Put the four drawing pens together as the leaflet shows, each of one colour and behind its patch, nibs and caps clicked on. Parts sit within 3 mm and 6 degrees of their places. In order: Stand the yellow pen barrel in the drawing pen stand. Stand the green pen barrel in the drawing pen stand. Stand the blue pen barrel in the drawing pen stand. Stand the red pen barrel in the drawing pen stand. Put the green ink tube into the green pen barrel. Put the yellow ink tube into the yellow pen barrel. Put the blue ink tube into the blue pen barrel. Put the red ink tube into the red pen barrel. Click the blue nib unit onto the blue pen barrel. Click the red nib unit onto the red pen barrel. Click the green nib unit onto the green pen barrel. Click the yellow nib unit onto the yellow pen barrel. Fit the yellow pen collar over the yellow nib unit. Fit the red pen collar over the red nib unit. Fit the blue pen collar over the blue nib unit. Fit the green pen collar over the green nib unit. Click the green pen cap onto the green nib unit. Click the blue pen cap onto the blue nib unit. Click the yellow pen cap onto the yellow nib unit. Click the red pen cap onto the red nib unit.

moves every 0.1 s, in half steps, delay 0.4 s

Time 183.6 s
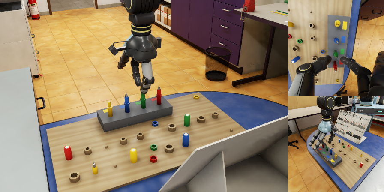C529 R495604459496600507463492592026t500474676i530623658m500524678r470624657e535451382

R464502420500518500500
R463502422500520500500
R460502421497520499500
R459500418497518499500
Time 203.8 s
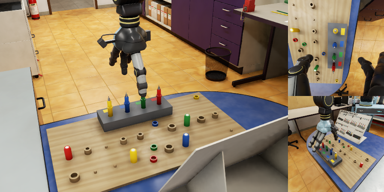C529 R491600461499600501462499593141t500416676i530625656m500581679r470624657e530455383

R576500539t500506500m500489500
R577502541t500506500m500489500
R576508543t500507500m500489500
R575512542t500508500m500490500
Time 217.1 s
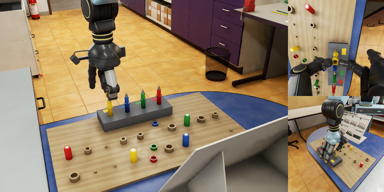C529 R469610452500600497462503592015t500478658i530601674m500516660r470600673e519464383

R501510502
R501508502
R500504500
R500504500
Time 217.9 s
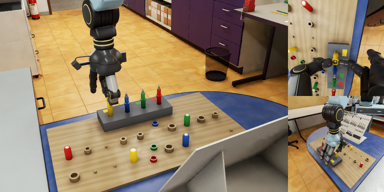C529 R470614452500600497462503593015t500478658i530601674m500516660r470600673e518466384

R502508499
R502510499
R499510498
R500510500
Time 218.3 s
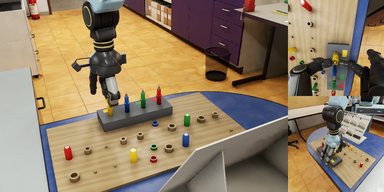C529 R470615452500600497462503593015t500478658i530601674m500516660r470600673e518467384

R500510500
R500510500
R500508500
R498506501
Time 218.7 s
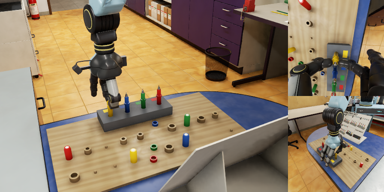C529 R470617451500600497462503593015t500478658i530601674m500516660r470600673e517468385

hold
R500504500
R500506500
R500500500
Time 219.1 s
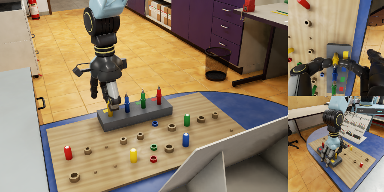C529 R470619451500600497462503593015t500478658i530601674m500516660r470600673e517469386

hold
hold
hold
hold
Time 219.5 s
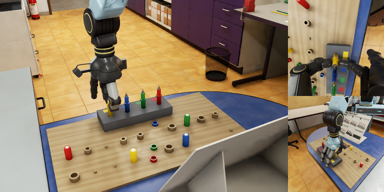C529 R470620452500600497462503593015t500478658i530601674m500516660r470600673e517470386

hold
Ri500499500m500496499
Rt500501499m500498499
Rt500499500i500501500m500499500
Ri500501500m500501500
Rt500499500
Rt500499500m500501500
Rt500498500m500502500
Rt500494500i500503498m500506499r500503498
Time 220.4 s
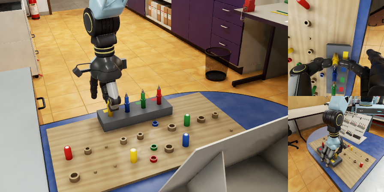C529 R470620452500600497462503593015t500478658i530600674m500517660r470600673e517469386

Rt500493500i500513492m500508500r500513493
Rt500496500i500516490m500506500r500518489
Rt500499500i500515489r500517489
Rt500501500i500510492r500511491
Rr500507494
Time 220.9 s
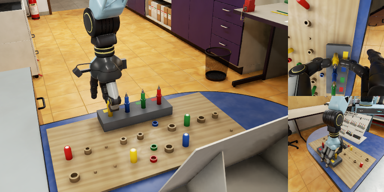C529 R470620452500600497462503593022t500475658i530601674m500520660r470601673e517469386

Ri500509492
hold
Ri500505496r500501499
Ri500504496
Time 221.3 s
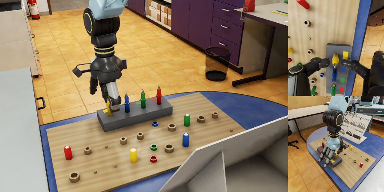C529 R470620452500600497462503593031t500471657i530617664m500525660r470620661e517469386

Ri500502498
R502496499
R502486499
R502472499
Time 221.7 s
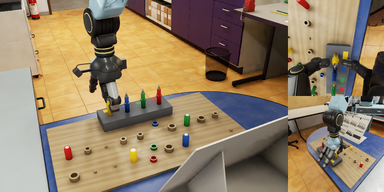C529 R470620452500600497462503593030t500472658i530623659m500526660r470624657e517469386

R500456500
R501444497
R509434487
R519434475
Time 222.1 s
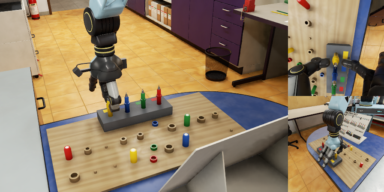C529 R470619452500600497462503593030t500472658i530625657m500526660r470624657e517469385

R534454455502492499500
R545482436504486498500
R551496427504482498500
R553498426503482496500
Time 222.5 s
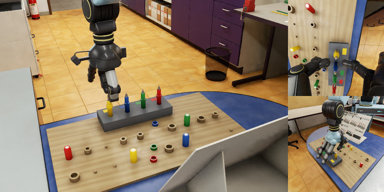C529 R470608451500600497462503593030t500472658i530625657m500526660r470624657e520462382

R553496426503482496500
R552498424503482496500
R553498426504482498500
R554500428502482499500
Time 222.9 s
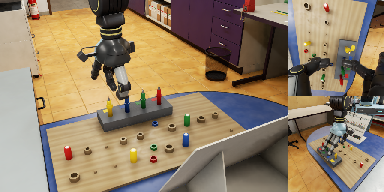C529 R479602439500600499455501589030t500472658i530625657m500526660r470624657e526450374

R552500428502482499500
R552502428503482496500m500499500
R550510432503482496500t500501500
R543526442503480496500
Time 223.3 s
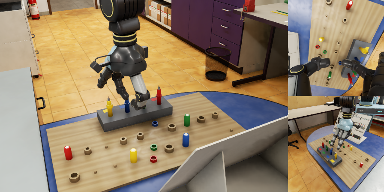C529 R490602424501600503444499583030t500472658i530625657m500526660r470624657e531441365

R529554464504482498500
R513578485504484498500
R499586498
R496578502499496498500
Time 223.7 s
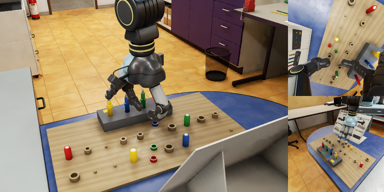C529 R500603410502600505433497575030t500472658i530625657m500525660r470624657e536435358

R498562501
R501550502
R501536502501500502500
R503522501
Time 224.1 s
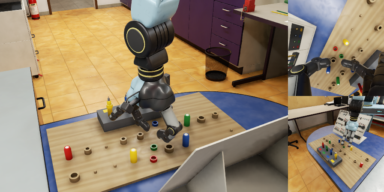C529 R504614405502600508426496567029t500473657i530625657m500525660r470624657e529441363

R502510499
hold
hold
hold
